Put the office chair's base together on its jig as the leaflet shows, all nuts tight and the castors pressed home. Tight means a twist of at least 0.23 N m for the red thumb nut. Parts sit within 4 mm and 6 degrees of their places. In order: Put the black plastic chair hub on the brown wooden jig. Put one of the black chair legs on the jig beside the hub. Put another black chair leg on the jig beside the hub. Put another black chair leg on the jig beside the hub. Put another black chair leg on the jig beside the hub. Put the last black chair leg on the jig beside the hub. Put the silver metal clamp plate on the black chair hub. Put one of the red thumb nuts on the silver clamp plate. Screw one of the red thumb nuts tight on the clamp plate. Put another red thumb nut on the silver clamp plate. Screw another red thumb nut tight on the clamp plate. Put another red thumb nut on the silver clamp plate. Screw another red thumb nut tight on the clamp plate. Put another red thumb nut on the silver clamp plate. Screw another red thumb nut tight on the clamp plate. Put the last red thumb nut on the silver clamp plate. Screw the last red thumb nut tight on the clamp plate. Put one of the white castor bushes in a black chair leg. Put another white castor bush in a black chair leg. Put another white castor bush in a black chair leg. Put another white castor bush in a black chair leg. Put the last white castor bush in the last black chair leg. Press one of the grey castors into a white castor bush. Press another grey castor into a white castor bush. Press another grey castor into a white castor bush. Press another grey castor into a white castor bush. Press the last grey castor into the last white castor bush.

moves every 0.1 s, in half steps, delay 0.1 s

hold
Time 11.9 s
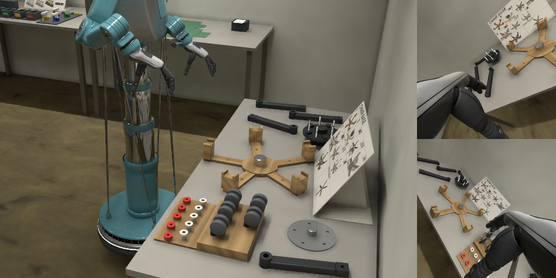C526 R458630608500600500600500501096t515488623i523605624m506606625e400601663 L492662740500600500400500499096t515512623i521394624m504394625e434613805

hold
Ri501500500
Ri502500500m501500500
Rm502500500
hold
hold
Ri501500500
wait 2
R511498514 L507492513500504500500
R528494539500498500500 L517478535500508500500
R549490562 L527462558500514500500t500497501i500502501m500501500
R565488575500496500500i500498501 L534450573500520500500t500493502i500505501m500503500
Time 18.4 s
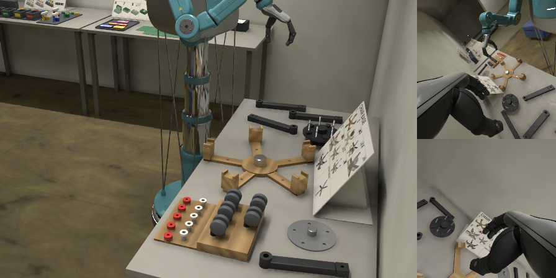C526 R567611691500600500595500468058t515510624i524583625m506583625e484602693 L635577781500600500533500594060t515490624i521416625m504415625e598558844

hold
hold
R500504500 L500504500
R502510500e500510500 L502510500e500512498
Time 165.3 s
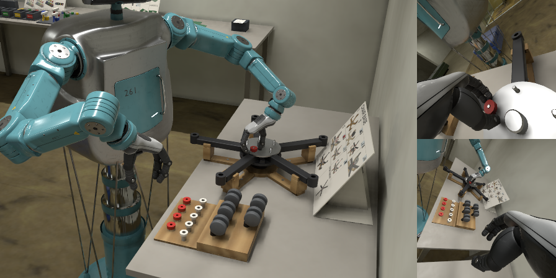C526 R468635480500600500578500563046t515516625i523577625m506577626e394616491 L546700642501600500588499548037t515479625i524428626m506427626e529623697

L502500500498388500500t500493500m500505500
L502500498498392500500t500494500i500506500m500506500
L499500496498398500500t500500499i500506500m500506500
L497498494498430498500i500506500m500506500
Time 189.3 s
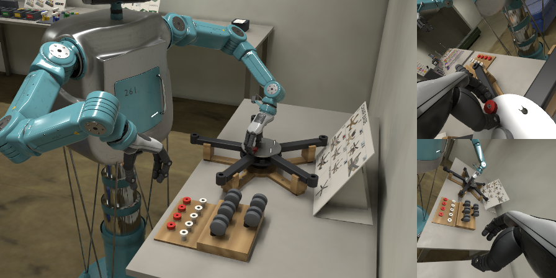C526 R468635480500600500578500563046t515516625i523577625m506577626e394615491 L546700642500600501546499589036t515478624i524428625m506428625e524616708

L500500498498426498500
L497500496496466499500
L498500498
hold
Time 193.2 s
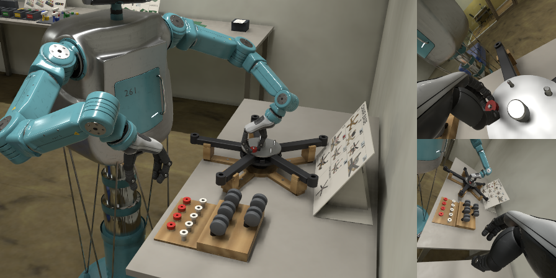C526 R468635480500600500578500563046t515516625i523577625m506577626e394616491 L545700642500600500600500508017t519473624i524440625m505443624e532623691

hold
hold
L499500504500540500500t493474491
L499500506500572500500
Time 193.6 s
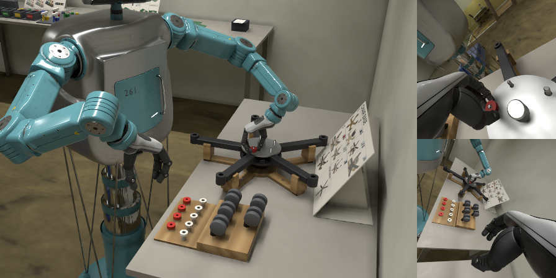C526 R468635480500600500578500563046t515516625i523577625m506577626e394616491 L545700642500600500600500504017t518473624i524440625m505442625e532623691

L501500504502556500500
L501500504502522500500
hold
L501500504500502500500t492474490
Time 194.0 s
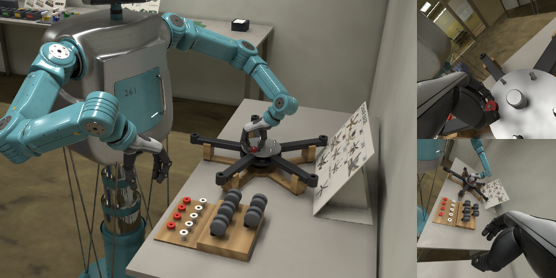C526 R468635480500600500578500563046t515516625i523577625m506577626e394616491 L545700643500600500596500473017t518473624i524440625m505443624e534625686

hold
L501500504500508500500
L501500506500540500500
L501500506500568500500t491474490
L503500506502554500500
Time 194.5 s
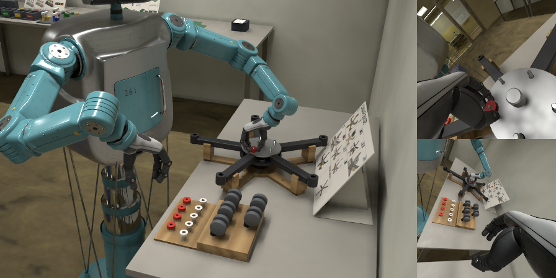C526 R468635480500600500578500563046t515516625i523577625m506577626e394616491 L545700643500600500593500463017t518473624i524440625m505442624e534625685

L503500504502524500500
hold
Lt489474490i498514495m501512495
Lt495481494i498510496m501509496
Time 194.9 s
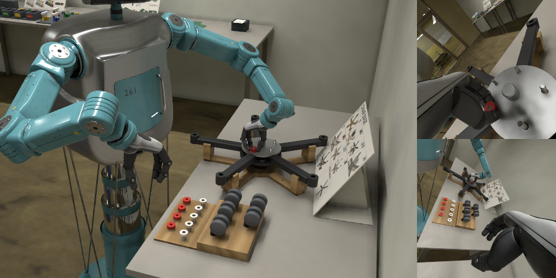C526 R468635480500600500578500563046t515516625i523577625m506577626e394616491 L545700643500600501582501442017t518473624i524441625m506441625e535625682

L500500498t497493499i499504499m500503499
Lt500501500i499499500m499500500
Lt499501500i500499500m499499500
Lt498502500i500498500m499498500
Lt498502500i500498500m500498500
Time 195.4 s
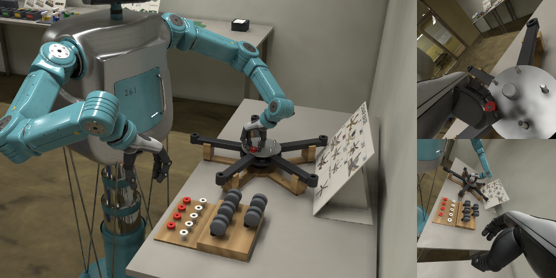C526 R468635480500600500578500563046t515516625i523577625m506577626e394616491 L545700643500600501581501442020t520475624i524439625m505440625e535625682

Lt498505500i500493500m500493500
Lt497507500i500489500m501489500
Lt497504500i500492500
Lt498499500
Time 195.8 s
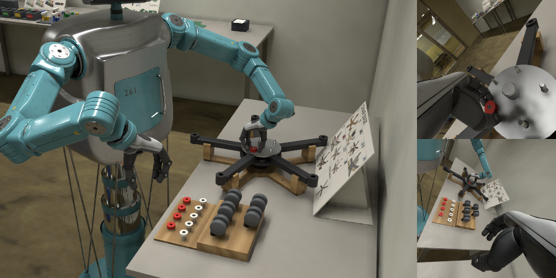C526 R468635480500600500578500563046t515516625i523577625m506577626e394616491 L545700643500600501581500441033t518480624i524432626m505433625e535625682

hold
hold
L495478493m501500500
L486458482500494500500e507480505
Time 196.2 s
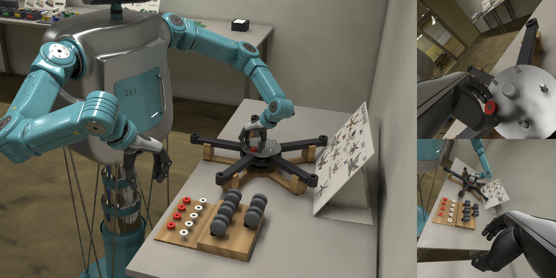C526 R468635480500600500578500563046t515516625i523577625m506577626e394616491 L545700643500600501581501441036t516479624i524428625m506428626e535625682

L467462457500476500500
L448478431500458500500
L432488411498440500500
L425492404498426500500
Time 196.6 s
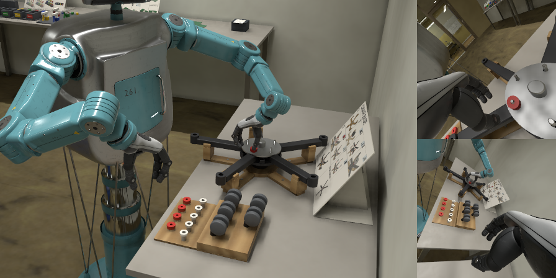C526 R468635480500600500578500563046t515516625i523577625m506577626e394616491 L537693632500600500592500460036t516479624i524428625m507428625e536624681

L423498405500418500500
L425500404498414500500e492518502
L427504404498410500500e491518504
L427510406498410502500e486522503
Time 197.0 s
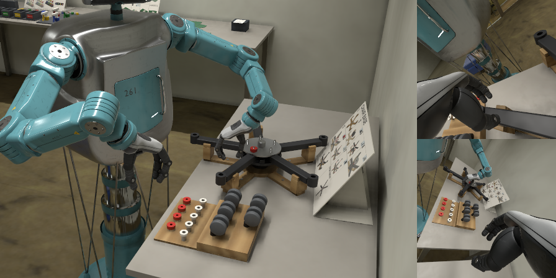C526 R468635480500600500578500563046t515516625i523577625m506577626e394616491 L521692612501600501598499519036t516479624i524428625m507428625e534628680

L427512408498412500500
L428512410498412498500
L428510410496412499500e470556483
L427508408496412501500e456578470
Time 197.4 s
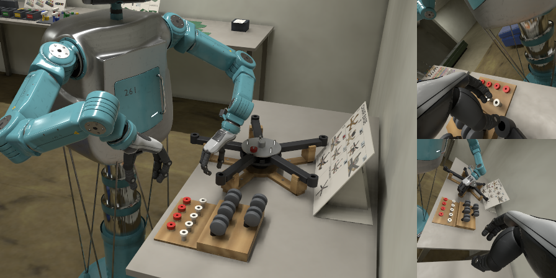C526 R468635480500600500578500563046t515516625i523577625m506577626e394615491 L506695593501600502567498574036t516479624i524428625m507428625e532633678

L429510406496410501500e438594451
L429516404496410499500
L427520404496414499500
L427524406498420498500
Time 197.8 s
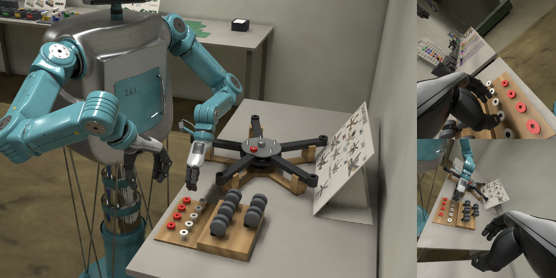C526 R468635480500600500578500563046t515516625i523577625m506577626e394616491 L491698573499600501510499599036t516479624i524428625m507428625e519652668

L434528413499430496500
L443534423499442496500e404538415
L459544445498456498500e429518440
L477548466498470498500
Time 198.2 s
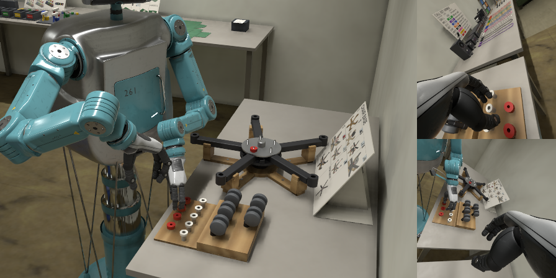C526 R468635480500600500578500563046t515516625i523577625m506577626e394616491 L479703558499600501467499595036t516479624i524428625m507428625e496666649

L491534485500486498500
L497514496500496498500
hold
hold
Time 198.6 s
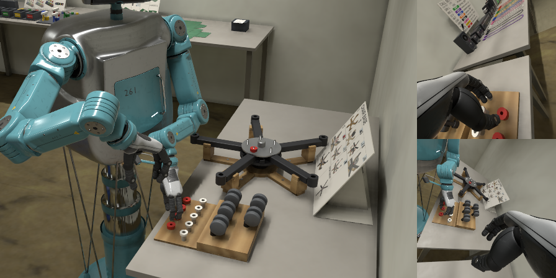C526 R468635480500600500578500563046t515516625i523577625m506577626e394615491 L476710553500600500455500589036t516479624i524428625m507428625e489667644

L498520502
L497540505
L497548505
L498546502
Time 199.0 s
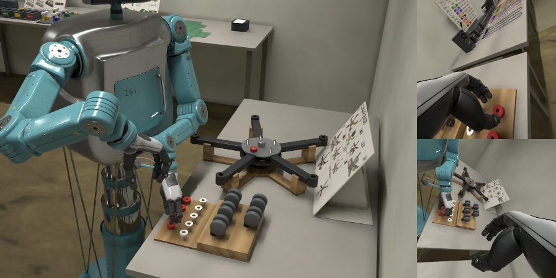C526 R468635480500600500578500563046t515516625i523577625m506577626e394615491 L475715554500600500455500589036t516479624i524428625m507428625e488668645

L498540500
L498530500
L498516502
hold
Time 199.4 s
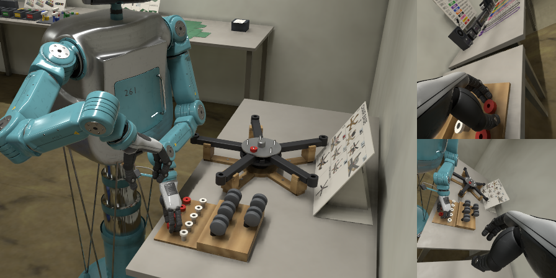C526 R468635480500600500578500563046t515516625i523577625m506577626e394615491 L475723554500600500455500589036t516479624i524428625m507428625e487668646

hold
Lt499498500i500503500m500503500
Lt499495500i500505500m500505500
Li500505500m500505500
Lt500496500i500506500m500505500
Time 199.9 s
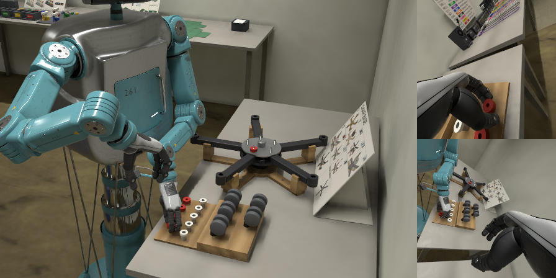C526 R468635480500600500578500563046t515516625i523577625m506577626e394615491 L475723554500600500455500589032t515477624i524431626m507430625e486668646

Lt500496500i500506500m500506500
Lt500496500i500506500m500506500
Lt500498500i500506500m500506500
L502498500t500497499i499502499m500501499
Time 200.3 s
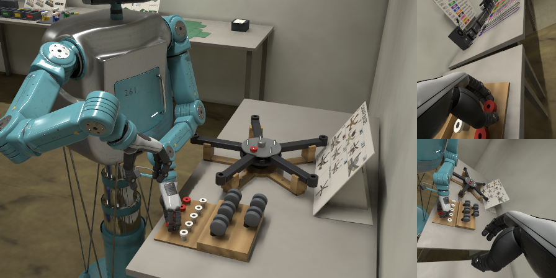C526 R468635480500600500578500563046t515516625i523577625m506577626e394615491 L475723554500600500455500589022t515474625i524438626m507436626e486668646

L505476503t501492498i499502499m499502498
L510450510t501488497i499503498m499503498e522496508
L526440532500508500500t501492498i499503499
L543444557500518500500
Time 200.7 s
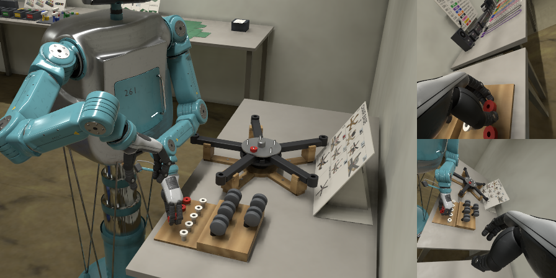C526 R468635480500600500578500563046t515516625i523577625m506577626e394616491 L476716556500600499455500589020t515473624i524438625m506437625e488668647

L558446579502526500500t501492498i499504499
L564446590502532500500t501491498i499505498m500505498
L569450597500536502500t501490498e597440602
L572454600500536502500e594422608
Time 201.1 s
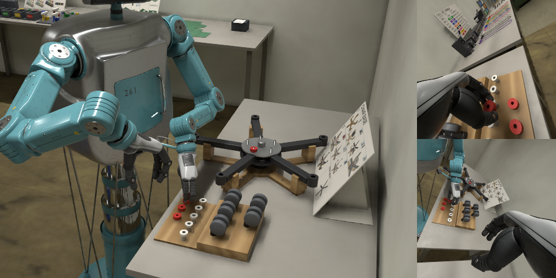C526 R468635480500600500578500563046t515516625i523577625m506577626e394616491 L488704573500600500474500597020t515472624i523438625m506437625e504663663

L572458600500538502500t500490498i500505499e582408609
L569460597500538502500e567398603
L568466591500532502500e551394594
L566472587500528502500
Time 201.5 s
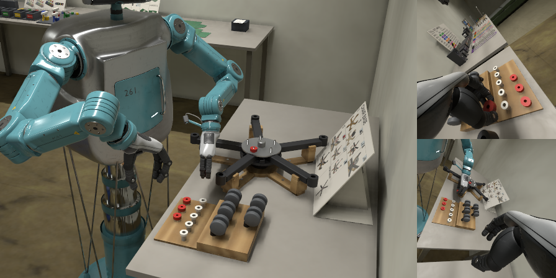C526 R468635480500600500578500563046t515516625i523577625m506577626e394616491 L503696593500600500501500600020t515472624i524438625m506437625e521645685

L560480578500522502500
L549486566500516502500
L530494539500510500500
L513498514t501493498i499502499m500503499
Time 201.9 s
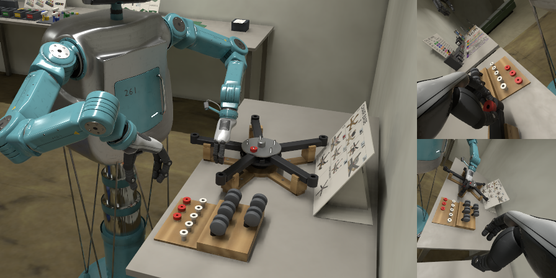C526 R468635480500600500578500563046t515516625i523577625m506577626e394616491 L515692608499600500515501599020t514472624i524439625m506437625e525626700

hold
hold
B500501500
B497509501
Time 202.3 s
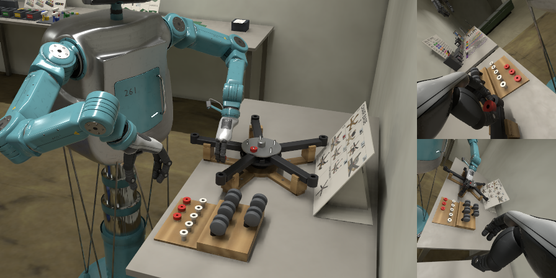C526 R468635480500600500578500563046t515516625i523577625m506577626e394616491 L515692609499600500516500599020t515472624i524438625m506436625e525624702

B493523503
B489537504
B487545504
B487543504
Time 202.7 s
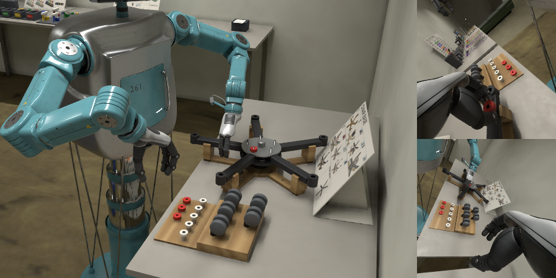C526 R472635488500600500577500563046t515516625i523577625m506577626e398616499 L518691618499600500515500599020t515472624i524438625m506436625e528624711

B490532503
B495516502
hold
hold
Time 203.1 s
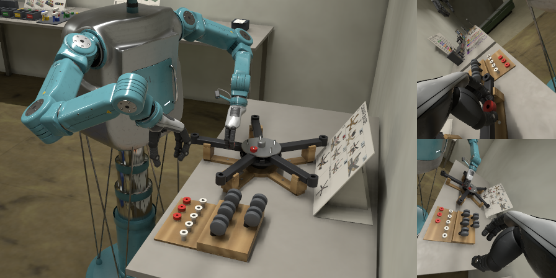C526 R479635505500600500577501564046t515516625i523577625m506577626e405616513 L524692634499600499514501599020t515472624i524438625m506436625e532624727

hold
hold
hold
hold
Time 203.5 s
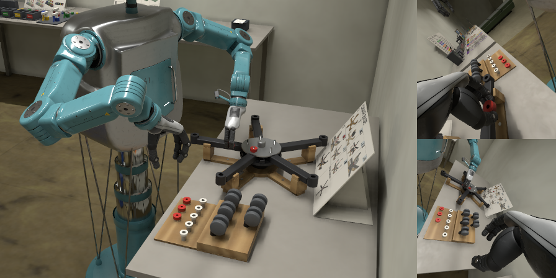C526 R478635503500600500577500564046t515516625i523577625m506577626e404616513 L523692633499600500514500599020t515472624i524438625m506436625e532624726

hold
hold
L517498523500506500500
L533494547500512500500
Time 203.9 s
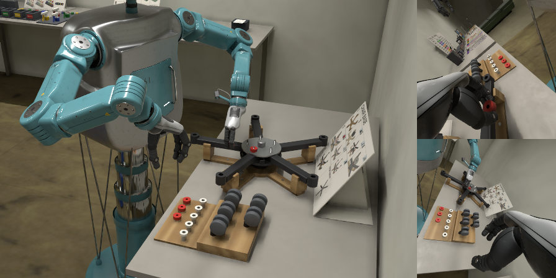C526 R478635503500600500577500564046t515516625i523577625m506577626e404616513 L523692634499600500515501599020t515472624i524438625m506436625e532624726

L545492567500518500500
L551490576500524502500
L556490579498526502500
L553496573498524500500i500504499m500505498
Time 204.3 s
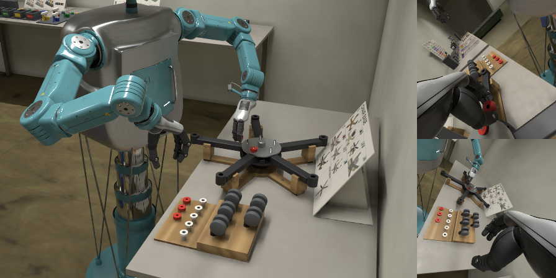C526 R478635503500600500577500564046t515516625i523577625m506577626e404616513 L533690648499600500529501596020t515472624i524438625m506436625e530614733

L537516556500518500500t500492498
L523532534500512500500t500491498i499505499
L511526516500508500500i499504499
L505510505t501491498
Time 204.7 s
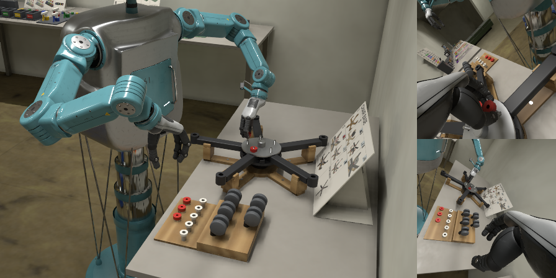C526 R478635503500600500577500564046t515516625i523577625m506577626e404616513 L541693658498600499540502592020t514472624i524438625m507437625e528611736

hold
hold
hold
Lt501493498i499503499
Lt501494499m500504499
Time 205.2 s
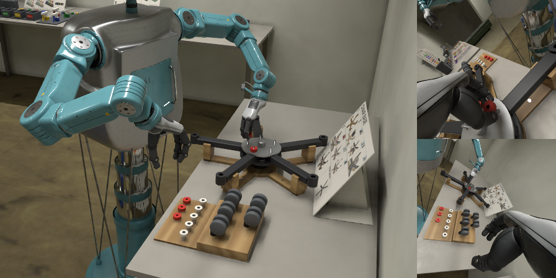C526 R478635503500600500577500564046t515516625i523577625m506577626e404616513 L541694659498600499541501591020t514472624i524438625m507437625e528612736

hold
Lt501493499
hold
hold
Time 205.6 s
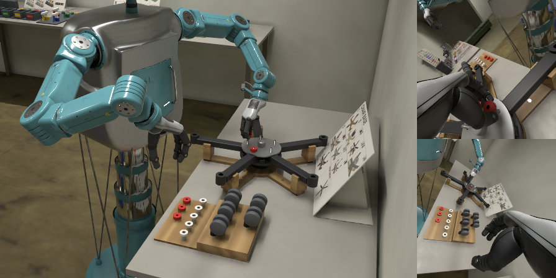C526 R478635503500600500577500564046t515516625i523577625m506577626e404616513 L541694659498600499541501591020t515473624i523438625m507437625e528612736

L498504500
L498508498
L500508498
L500504498
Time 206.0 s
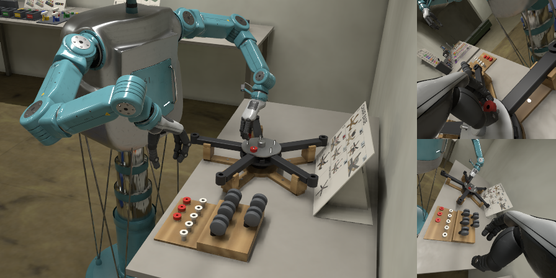C526 R478635503500600500577500564046t515516625i523577625m506577626e404616513 L541695658498600499541501591020t515473624i523438625m507437625e528612736

L500504498
L500504498
L500508500
L500510500
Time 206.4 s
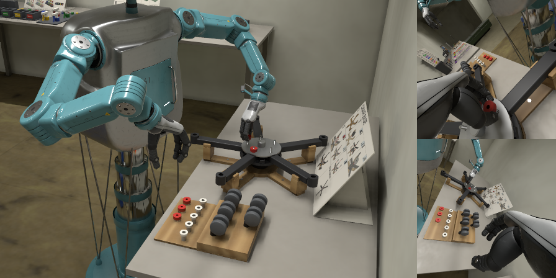C526 R478635503500600500577500564046t515516625i523577625m506577626e404616513 L541696658498600499541501591020t515473624i523438625m507437625e529613735

hold
L500504498
hold
hold
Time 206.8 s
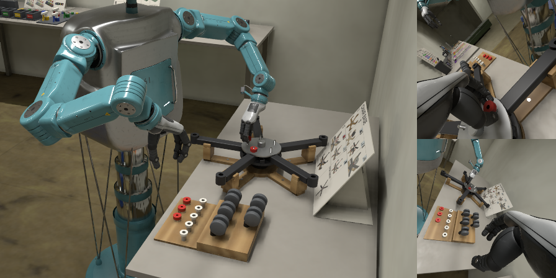C526 R478635503500600500577500564046t515516625i523577625m506577626e404616513 L541697658498600499541501591020t515473624i523438625m507437625e529614735

Li500502500
hold
hold
hold
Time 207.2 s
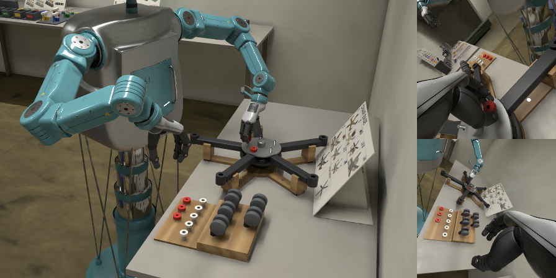C526 R478635503500600500577500564046t515516625i523577625m506577626e404616513 L541697658498600499541501591020t515473624i524438625m507437625e529614735

L500500498
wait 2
L500504498t501490498i499503499m499504498
L500508498t501488497i499504499m499505498
L500510498t501487497m500506498
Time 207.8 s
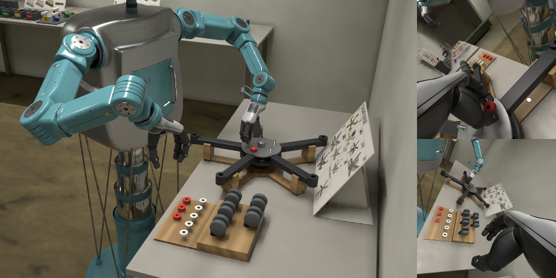C526 R478635503500600500577500564046t515516625i523577625m506577626e404616513 L541698658498600499541501591020t515473624i524439625m506437625e529614735

L500510500500508498500t501485496i499505498m500506498
L500508500500548498500
L500504500500592500500
L500500500500614502500t500487497i500504499m500505498
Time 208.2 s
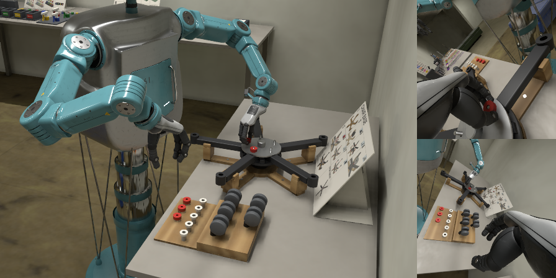C526 R478635503500600500577500564046t515516625i523577625m506577626e404616513 L541699658499600500553501585019t515473624i523439625m506438625e530617732

L500500500500620502500t500486496i500505499m500506498e541538415
L500500500500622500500
L502500500500622500500
L502500500502620500500t499486496
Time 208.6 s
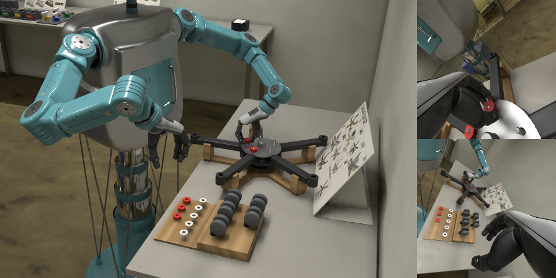C526 R478635503500600500577500564046t515516625i523577625m506577626e404615513 L541699658499600500600501506019t516472624i524439625m506438625e537625716

L502500500502612500500t499489497i499504499m500504498
L500500500502574500500t500497499i500501499m500502499
L500500500t500501500i500499500m500500499
Lt500501500i500499500m500499500
